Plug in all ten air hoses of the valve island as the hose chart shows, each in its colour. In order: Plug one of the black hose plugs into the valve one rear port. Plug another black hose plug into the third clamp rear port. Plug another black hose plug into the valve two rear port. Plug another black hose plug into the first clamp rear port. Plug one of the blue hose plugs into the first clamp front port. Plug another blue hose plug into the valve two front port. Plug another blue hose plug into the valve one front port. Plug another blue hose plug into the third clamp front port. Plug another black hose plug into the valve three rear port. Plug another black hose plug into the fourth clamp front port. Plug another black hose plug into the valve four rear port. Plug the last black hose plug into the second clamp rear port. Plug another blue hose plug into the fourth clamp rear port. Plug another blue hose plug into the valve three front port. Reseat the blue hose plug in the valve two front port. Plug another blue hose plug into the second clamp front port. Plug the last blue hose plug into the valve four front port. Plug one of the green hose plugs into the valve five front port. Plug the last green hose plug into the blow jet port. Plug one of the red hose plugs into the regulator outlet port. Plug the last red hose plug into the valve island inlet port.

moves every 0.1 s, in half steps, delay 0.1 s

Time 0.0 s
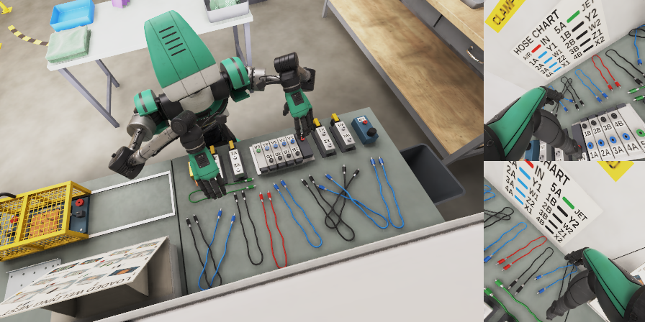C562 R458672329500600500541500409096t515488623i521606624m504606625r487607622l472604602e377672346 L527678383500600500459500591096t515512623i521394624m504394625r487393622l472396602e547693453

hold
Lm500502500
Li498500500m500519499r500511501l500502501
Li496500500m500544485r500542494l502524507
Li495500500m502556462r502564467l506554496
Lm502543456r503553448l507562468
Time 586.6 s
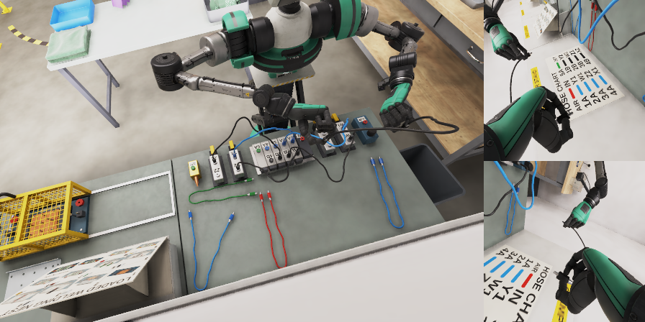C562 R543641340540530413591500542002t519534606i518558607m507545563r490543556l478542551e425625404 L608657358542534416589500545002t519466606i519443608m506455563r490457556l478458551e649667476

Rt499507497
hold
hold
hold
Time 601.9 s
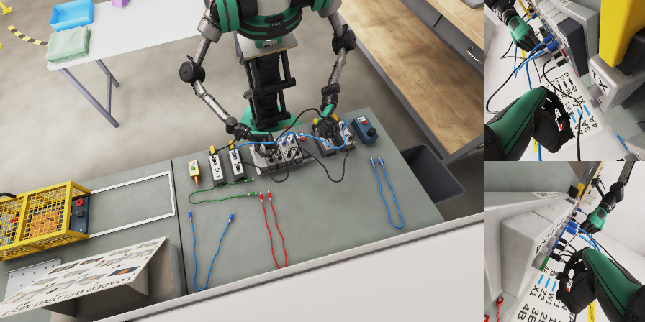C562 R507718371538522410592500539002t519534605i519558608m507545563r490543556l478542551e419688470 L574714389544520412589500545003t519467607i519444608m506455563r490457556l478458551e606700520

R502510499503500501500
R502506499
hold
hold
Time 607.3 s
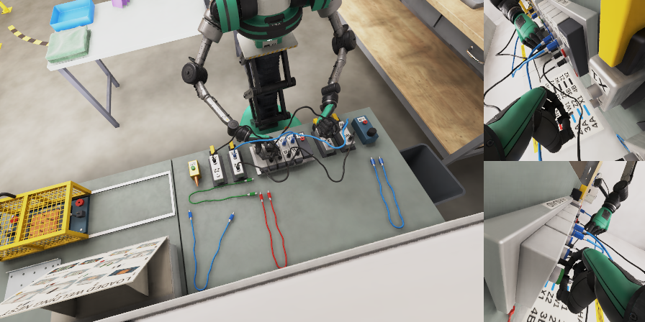C562 R508724372538526411592497539002t518535606i520558608m507545563r490543556l478542551e421689470 L574713389544520412589500545003t519467607i519444608m506455563r490457556l478458551e605700520

R497510499
R497516499
R497520499
R499520498
R499520498
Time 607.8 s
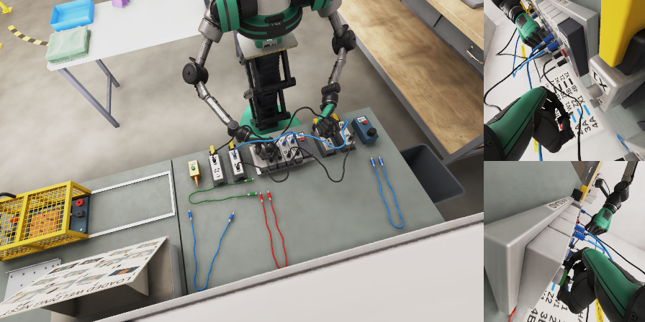C562 R508725372538526411592497539001t516535606i520558608m507545563r490543556l478542551e422690470 L574713389544520412589501545003t519467607i519444608m506455563r490457556l478458551e605700520

R497520499
R498520501
R498520501
R498520501t506514493
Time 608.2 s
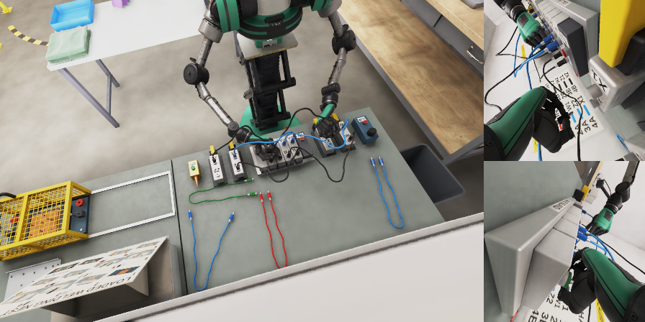C562 R508726371538525411592497539001t515535606i520558608m507545563r490543556l478542551e423691471 L574713389544520412589500545003t519467607i519444608m506455563r490457556l478458551e605700520

R498522501
R498522501
hold
hold
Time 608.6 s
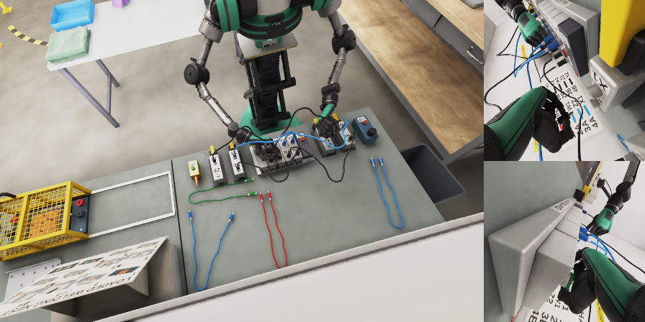C562 R508727371538525411592497539001t515535606i520558607m507545563r490543556l478542551e423692471 L574713389544520412589501545003t519467607i519444608m506455563r490457556l478458551e605700520

hold
R498516501
R498510501
R498504501t507514492
R498498501
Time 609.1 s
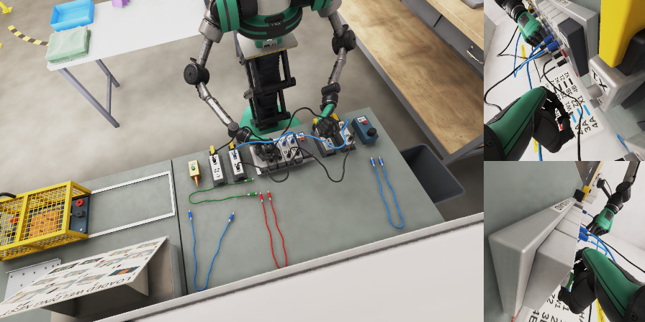C562 R508727371538526411592497539001t515535606i520558608m507545563r490543556l478542551e423691470 L574714389544520412589500545003t520467607i519444608m506455563r490457556l478458551e605700520

R498492501
R498488501
R498484501
R499486503
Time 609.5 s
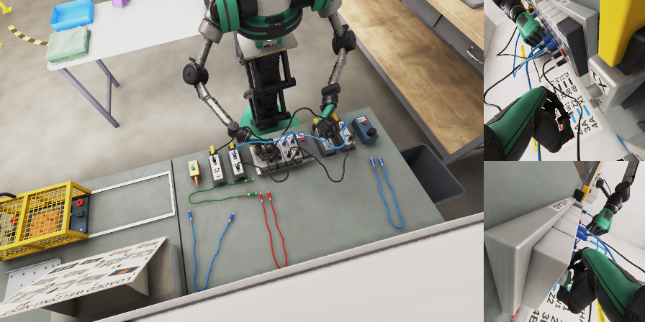C562 R508726371538526411592498539002t518534606i520558608m507545563r490543556l478542551e422690470 L574714389544520412589500545003t520467607i519444608m506455563r490457556l478458551e606700520

hold
hold
hold
hold
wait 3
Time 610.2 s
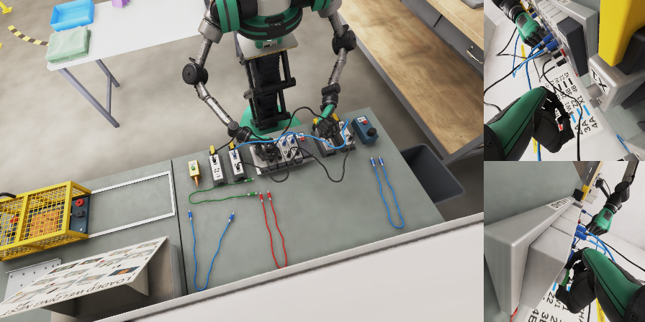C562 R508725371538526411592498539002t520534607i520558608m507545563r490543556l478542551e422690470 L574714389544520412589500545003t520467607i519444608m506455563r490457556l478458551e606700520

hold
hold
hold
Lt500483491
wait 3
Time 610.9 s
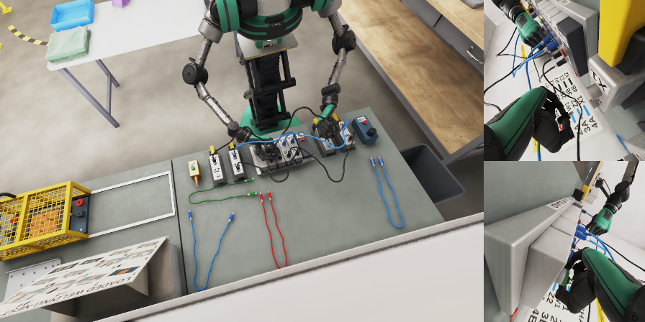C562 R508725371538526411592498539002t520534607i520558608m507545563r490543556l478542551e422690470 L574714389544520412589500545003t519467607i519444608m506455563r490457556l478458551e606700520

hold
hold
hold
R499494503t503514493i502486491
R499496503t501506497i500494496
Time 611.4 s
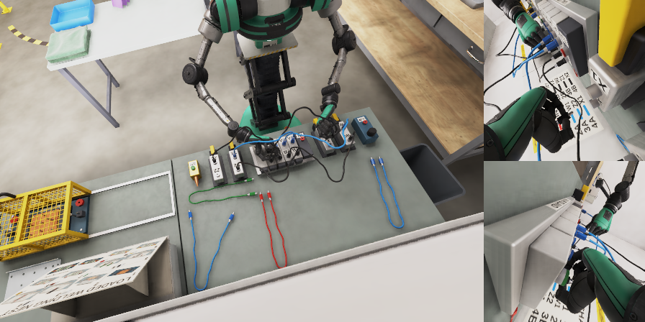C562 R508725371538526411592498539002t519534607i520558608m507545563r490543556l478542551e422690470 L574714389544520412589500545003t519467607i519444608m506455563r490457556l478458551e606700520

Rt500499500i501500500
R498496504t500499500i501501500
R493492515t500498500i501502500
R488488525t500497501i500503500
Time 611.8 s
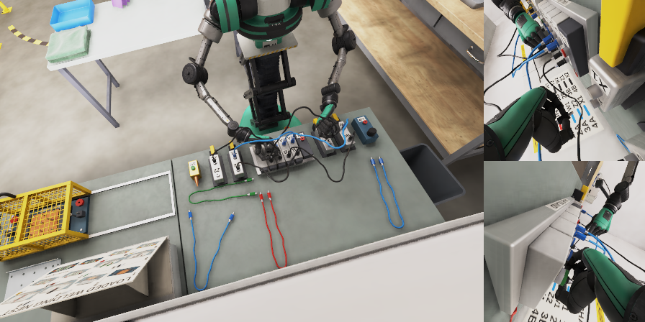C562 R508725372538526411592498539003t520533607i520559608m507545563r490543556l478542551e421690471 L574714389544520412589500545003t519467607i519444608m506455563r490457556l478458551e605700520

R487482531t500496501i500505500m500500501r500499501l500499501
R489476527t499496500i499506500m500499505r500498504l500498503
R490470521t498498499i498504500m500498507r500499503l501498505
R493470517t498499499m500498508r500498506l501497504
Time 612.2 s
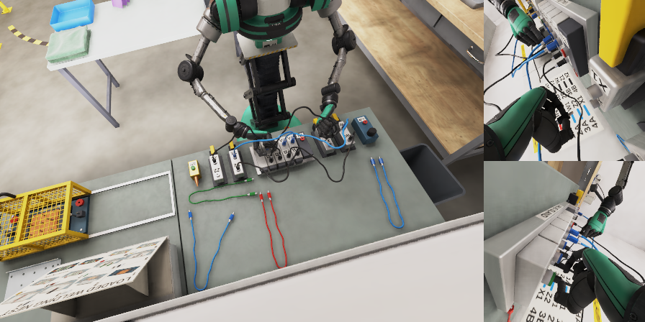C562 R506721377538526411592498539010t519529607i519564608m507544566r490542558l478541552e415686474 L574714389544520412589500545003t519467607i519444608m506455563r490457556l478458551e605700520

R497478509m500500506r500499504l501499505
Rm500501504r500500504
Rr500500503l500501503
Rl500500502
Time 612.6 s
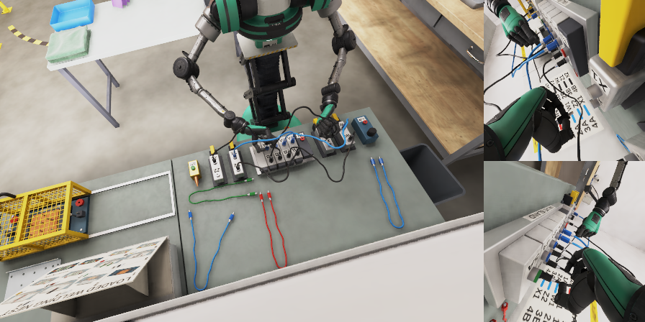C562 R505717379538526411592498539011t518528606i518565608m507543573r490541563l479539558e413684474 L574714389544520412589500545003t519467607i519444608m506455563r490457556l478458551e605700520

Rm500500501r500500502
Rr500500502
hold
Rr500499501
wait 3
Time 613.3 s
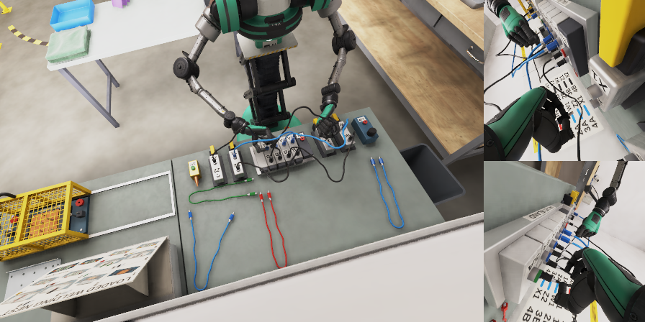C562 R505718379538526411592498539011t518528606i518565608m507543574r490540566l479539559e413684474 L574714389544520412589500545003t519467607i519444608m506455563r490457556l478458551e606700520

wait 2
R499498503
R496486512 L500504500501500502500
R492474523498498501500 L499508498
R486460539498496504500 L499512498503500501500
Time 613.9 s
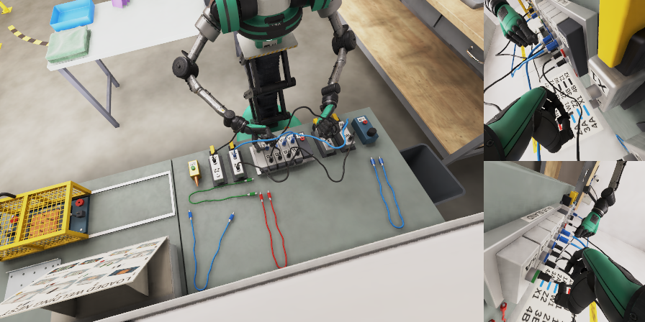C562 R504715381538526411592498539011t518528606i518565608m507543574r490540566l479539559e410682475 L574715389544521412589501545003t519467607i519444608m506455563r490457556l478458551e605700520

R485454552498494504500 L499516498
R486452561499488503500 L501518497
R487456562500484500500 L501518497501500502500
R489462558500482500500 L501516497
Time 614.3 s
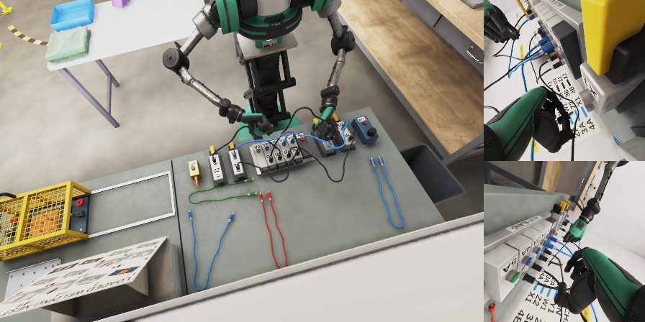C562 R502707391543526413590500544011t518528606i518565608m507543574r490540566l479539559e403675478 L574718388544522413589500545003t519467607i519444608m506455563r490457556l478458551e604701519

R494472551500484500500 L501514497503500501500
R497480538499488498500 L501510497
R498488526499492498500 L501506497
R497494514
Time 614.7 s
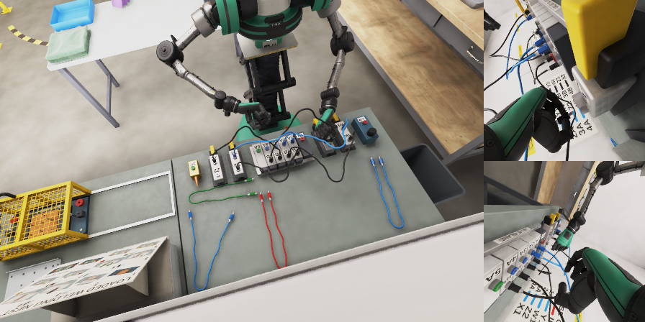C562 R501702401551526418585500553011t518528606i518565608m507543574r490540566l479539559e397669482 L574720388544523413589500545003t519467607i519444608m506455563r490457556l478458551e604701519

R499496506500498500500
hold
hold
hold
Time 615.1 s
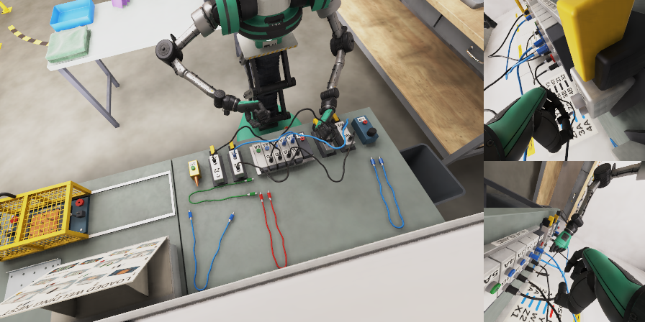C562 R501701402552526419584500554011t518528606i518565608m507543574r490540566l479539559e397668483 L574721388544523413589500545003t519467607i519444608m506455563r490457556l478458551e603701519

hold
R500500500
hold
hold
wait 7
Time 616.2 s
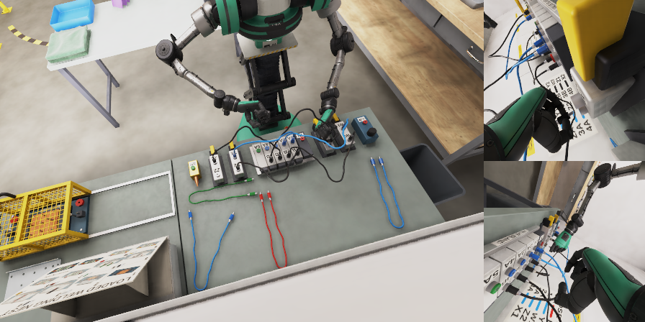C562 R501702402552526418584500554011t518528606i518565608m507543574r490540566l479539559e397668483 L574721388544523413589500545003t519467607i519444608m506455563r490457556l478458551e603701519

hold
hold
hold
hold
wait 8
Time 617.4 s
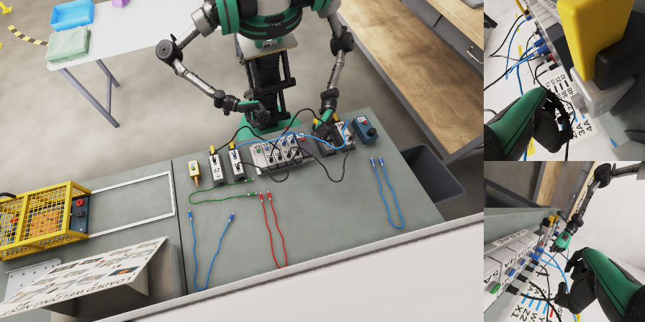C562 R501702402552526418584500554011t518528606i518565608m507543574r490540566l479539559e397668483 L574721388544523413589500545003t519467607i519444608m506455563r490457556l478458551e603701519

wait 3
L500504500
L502508499499500496500
L503512498500500493500
L504510499499500491500
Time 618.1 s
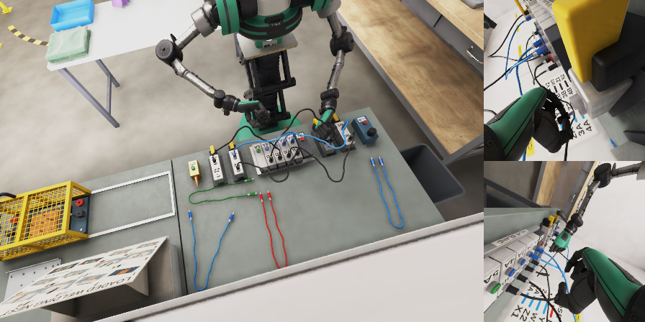C562 R501701402552526418584500554011t518528606i518565608m507543574r490540566l479539559e397668483 L574722387544522413589498545003t519467607i519444608m506455563r490457556l478458551e603702519

L503508501
L503504501501500497500
hold
hold
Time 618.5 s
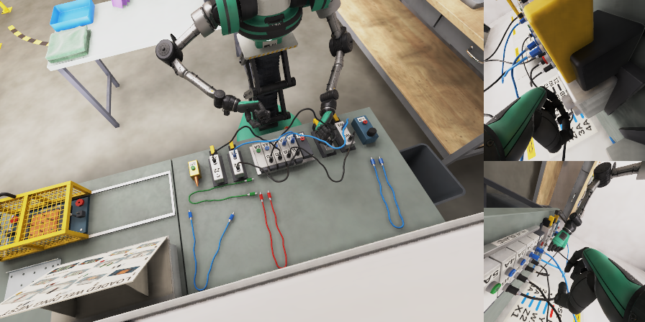C562 R501701402552526418584500554011t518528606i518565608m507543574r490540566l479539559e397668483 L575723387545520413589495545003t519467607i519444608m506455563r490457556l478458551e603702519

hold
hold
hold
hold
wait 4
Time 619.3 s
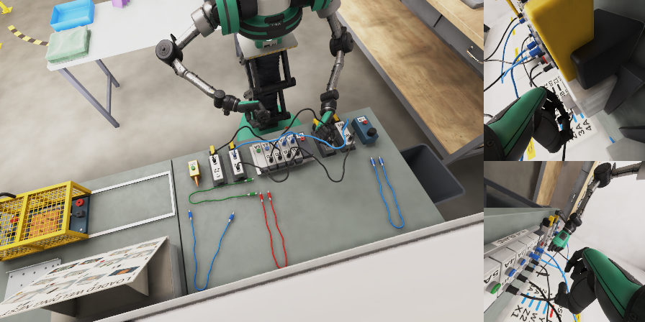C562 R501701402552526418584500554011t518528606i518565608m507543574r490540566l479539559e397668483 L575723387545520413589495545003t519467607i519444608m506455563r490457556l478458551e603702519

hold
hold
hold
hold
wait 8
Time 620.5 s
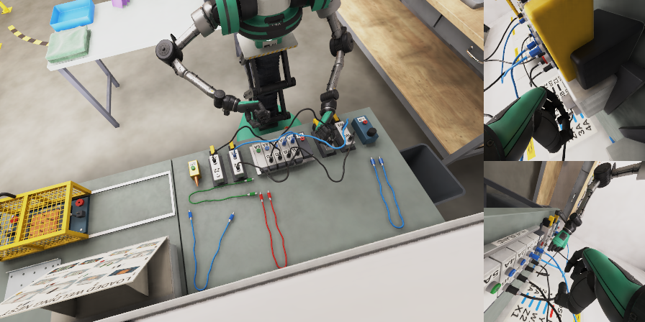C562 R501702402552526418584500554011t518528606i518565608m507543574r490540566l479539559e397668483 L575723387545520413589495545003t519467607i519444608m506455563r490457556l478458551e603702519

hold
L500500500
L497502499
L497504499
L500506500
L501506502
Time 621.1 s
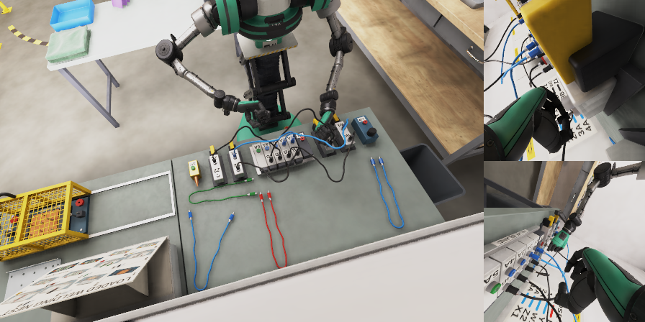C562 R501702402552526418584500554011t518528606i518565608m507543574r490540566l479539559e397668483 L575724387545520413589495545003t519467607i519444608m506455563r490457556l478458551e602702518

L500508500
L500508500
L500510500
hold
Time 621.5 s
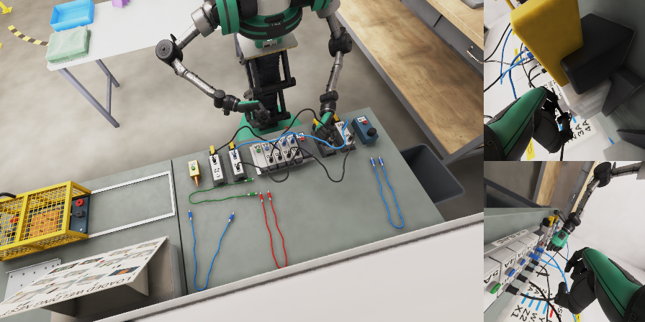C562 R501701402552525418584500554011t518528606i518565608m507543574r490540566l479539559e397668483 L575725387545520413589495545003t518467607i519444608m506455563r490457556l478458551e601702519

L500508500
hold
hold
hold
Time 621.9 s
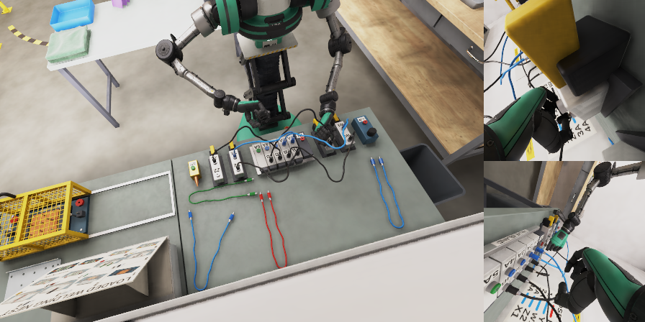C562 R501701402552525418584500554011t518528606i518565608m507543574r490540566l479539559e397668483 L575725387545520413589495545003t518467607i519444608m506455563r490457556l478458551e601703519

L501508502
L501514502
L501518502
L501522502
L503522501
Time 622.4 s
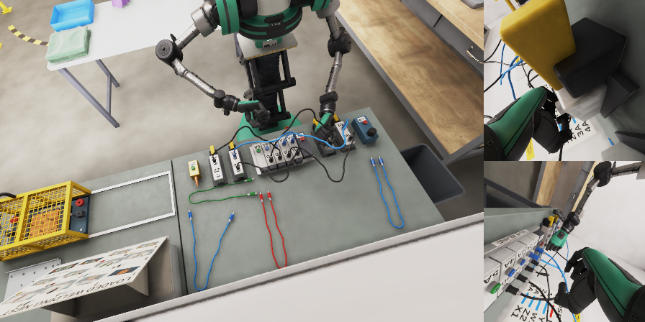C562 R501701402552525418584500554011t518528606i518565608m507543574r490540566l479539559e397668483 L574726387544520413589496545003t517467607i519444608m506455563r490457556l478458551e600703519

L503524501
L503524501
L503526501
L503526501
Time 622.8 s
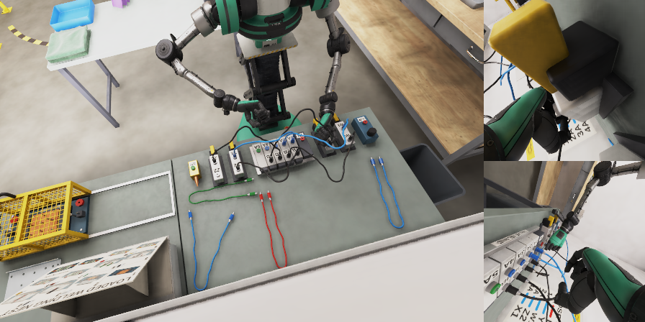C562 R501701402552525418584500554011t518528606i518565608m507543574r490540566l479539559e397668483 L575727387544519413589496544002t514466606i518444608m506455563r490457556l478458551e600703519

L503526501t505483490i503517489
L502526499
hold
L500524500
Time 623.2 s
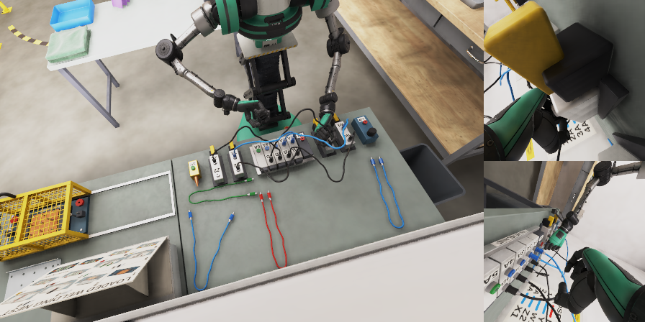C562 R501701402552525418584500554011t518528606i518565608m507543574r490540566l479539559e397668483 L575727387544519413589496544002t513466606i520444608m506455563r490457556l478458551e599704519

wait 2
L503524501
L506526501
L507528500
hold
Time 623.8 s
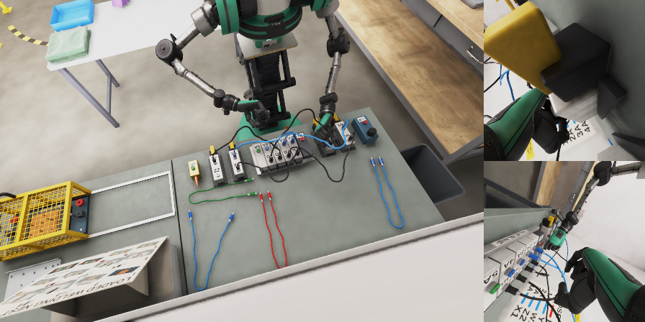C562 R500701402552525418584500554011t518528606i518565608m507543574r490540566l479539559e397668483 L575727387544519412590496544002t512465606i520443608m506455563r490457556l478458551e599704519

L506530501
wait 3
L504532499
hold
L506530501
hold
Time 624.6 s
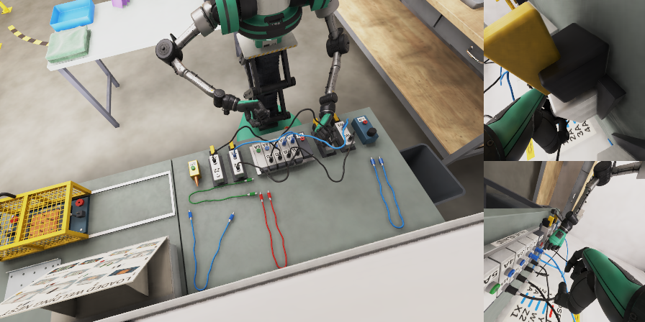C562 R500701402552525418584500554011t518528606i518565608m507543574r490540566l479539559e397668483 L575727387544519412590497544002t512465606i520443609m506455563r490457556l478458551e599704519

hold
L506532501
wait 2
L506528501
L506524501504498499500
L508524502503498505500
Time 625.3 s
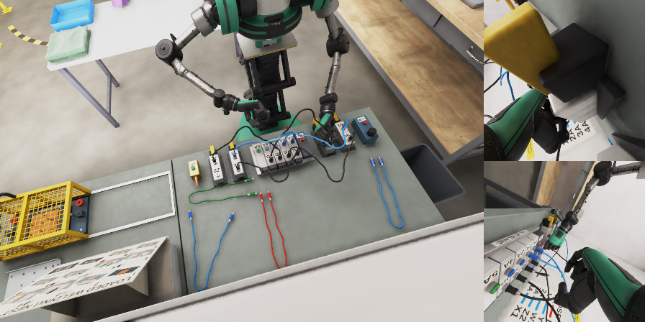C562 R500701402552525418584500554011t518528606i518565608m507543574r490540566l479539559e397668483 L575727387544519412590497544002t512465606i520443609m506455563r490457556l478458551e599704519

L508524502504498512500
L509524503504498517500
L509524503503500515500
L508524504502500510500
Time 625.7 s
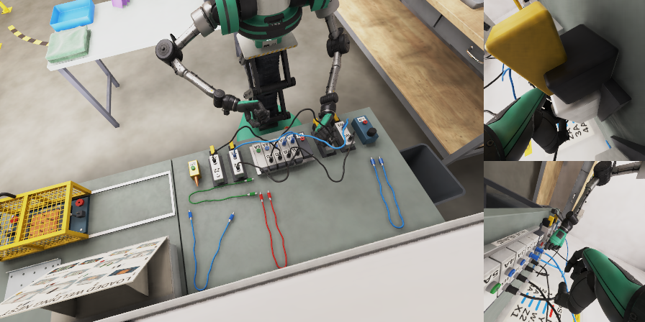C562 R500701402552525418584500554011t518528606i518565608m507543574r490540566l479539559e397668483 L575727387543524413589504545001t512465605i520443609m506455563r490457556l478458551e600704519

hold
hold
hold
hold
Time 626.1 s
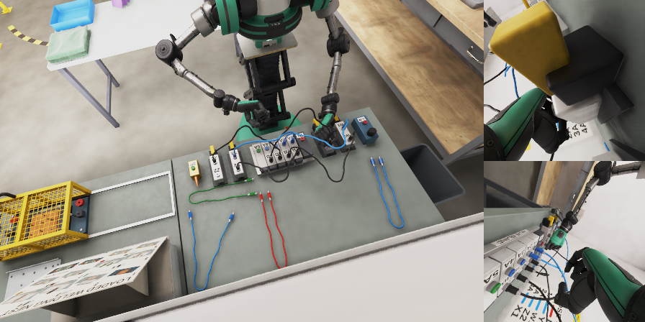C562 R500701402552525418584500554011t518528606i518565608m507543574r490540566l479539559e397668483 L575728387541525412589508544001t512465605i520443609m506455563r490457556l478458551e600704520

hold
L508518504507498500500
L506514505508498502500
L506512505
L506512505504500499500
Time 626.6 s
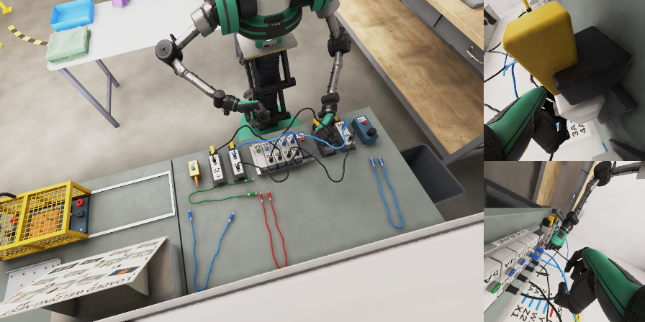C562 R500701402552525418584500554011t518528606i518565608m507543574r490540566l479539559e397668483 L575728387542527413589507545001t512465605i520443609m506455563r490457556l478458551e601703519

hold
hold
L505510504t506486493i502516490
L505508504t506489495i502514492
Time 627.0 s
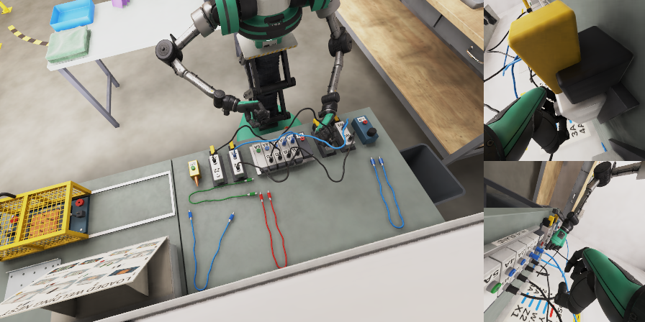C562 R500701402552525418584500554011t518528606i518565608m507543574r490540566l479539559e397668483 L575728387542528413589507545001t513465605i520443609m506455563r490457556l478458551e602702519

L505506504t505491496i501512494
Lt505492496i502511494
L504506502t504493497i502510495
Lt504494497i502509495
Lt504495497
Li502508495
Lt503495498
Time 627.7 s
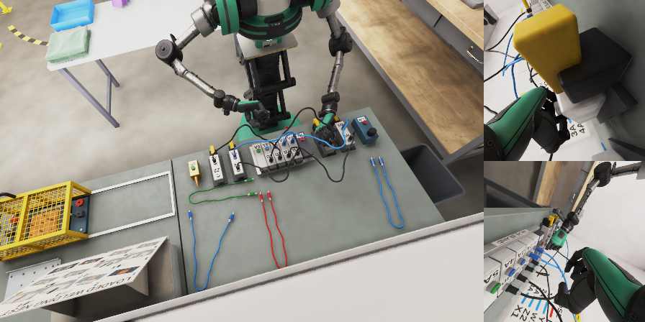C562 R501701402552525418584500554011t518528606i518565608m507543574r490540566l479539559e397668483 L575728388542528414589507545002t514466606i519442609m506455563r490457556l478458551e602702519

Lt503496498i501508496
hold
Lt502496498
hold
L503508501t502493496i502511494r500500501l501500501
L503514501t503490495i503513492
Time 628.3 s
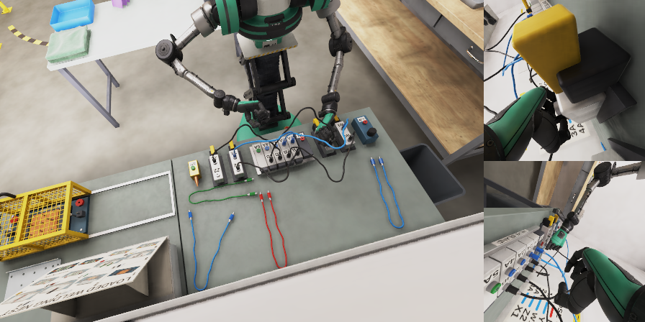C562 R501701402552525418584500554011t518528606i518565608m507543574r490540566l479539559e397668483 L575728388542528414589506545003t514466606i518442609m506455563r490457556l478458551e602702519

L503518501i503514492
L504522502t503490495r500499499
L504524502
L504526502
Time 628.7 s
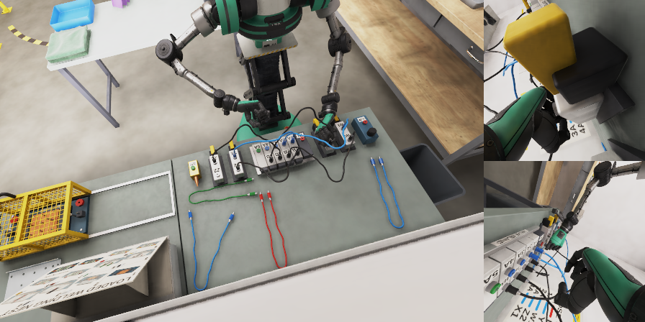C562 R500701402552525418584500554011t518528606i518565608m507543574r490540566l479539559e397668483 L575728387541527413589507545002t514465606i518442608m506455563r490457556l478458551e601703519

L504528502t505490495i503513493l500500499
hold
L504530502
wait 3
L504524502t502495498i501507497
L504518502t499500500i500501500
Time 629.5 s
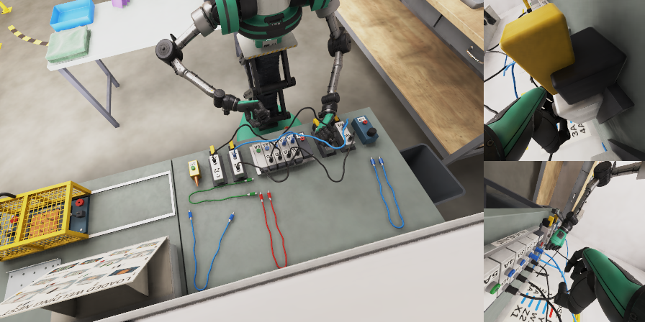C562 R500701402552525418584500554011t518528606i518565608m507543574r490540566l479539559e397668483 L575728387541527413589508545002t514465606i518442608m506455563r490457556l478458551e601703519

L504512502t500501500i500499500
L504506502t500502501i500499500
L503500501504500495500t501503501i500499500
L502490499503500491500t501504501i500499499
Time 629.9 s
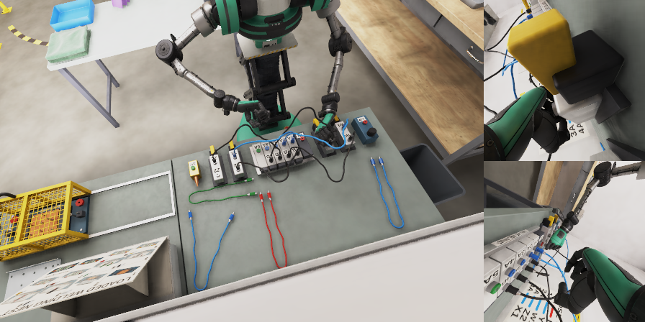C562 R501702402552526418584500554011t518528606i518565608m507543574r490540566l479539559e397668483 L575729388542529414589506545005t514467606i518440609m506455563r490457556l478458551e602702519

Lt500501499i500499499
Li500499499
hold
hold
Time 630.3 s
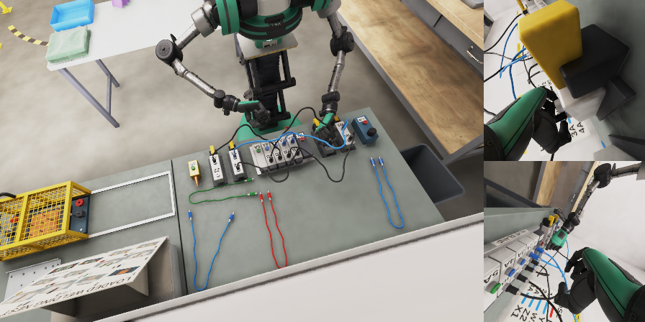C562 R501701402552526418584500554011t518528606i518565608m507543574r490540566l479539559e397668483 L576727388543528414589502545007t514468606i518438608m506455563r490457556l478458551e603701518

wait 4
L498492501
L497486499
L497486499
L500494500t501500500i500499500m500501502r500501502l500501501
Lt502500501m500502506r500502504l500501503
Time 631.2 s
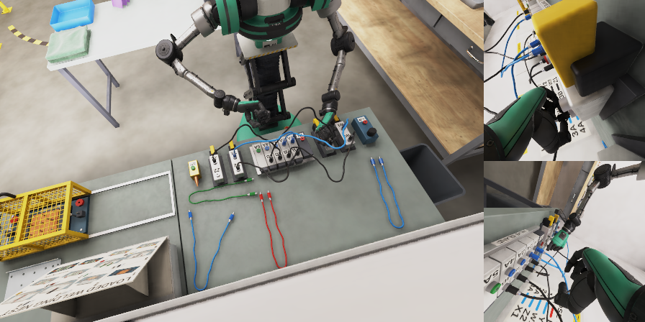C562 R501701402552526418584500554011t518528606i518565608m507543574r490540566l479539559e397668483 L575725388543528414589502545007t514468606i518438608m506455563r490457556l478458551e604701518

Lt503500501m500502507r500504505l501502506
Lm500501507r500502506
Lm500500506r500500504l501501502
Lt501500500r500499503l500500502
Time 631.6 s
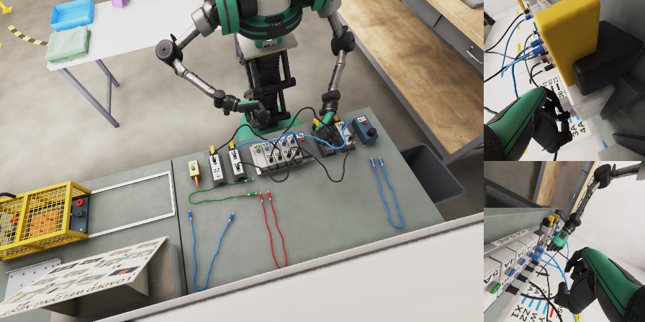C562 R501701402552526418584500554011t518528606i518565608m507543574r490540566l479539559e397668483 L575725388543528414589502545007t517469606i518437608m506457571r490460562l479461556e604701518

Lt501495500i501505500r500500503l500500503
hold
Li500505500r500500502
Lt500500498i500503498
